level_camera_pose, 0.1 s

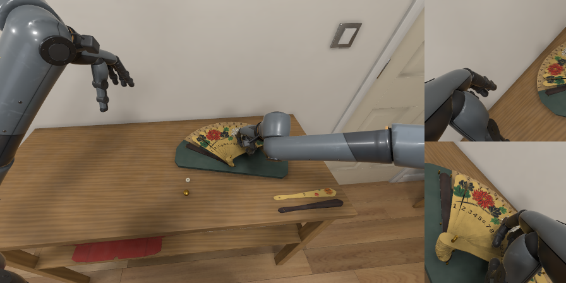R 128 535 488, 0 100 -1, -35 1 94, 7, tips 18 30 108, 25 63 109, 6 43 74, -13 40 66. L -248 253 425, 0 100 0, -14 0 -99, 96, tips 17 13 122, 29 -106 123, 6 -107 125, -18 -107 121. Base. Head 8 45. Camera 598, 0 71 70, 100 0 0
R532634372500600499465501594007t500500500i500500500m500500500r500500500 L438563356500600500486500401096t500500500i500500500m500500500r500500500 B500500500 E500500

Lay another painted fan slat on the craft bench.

R532635372500600500465500594007r500499499
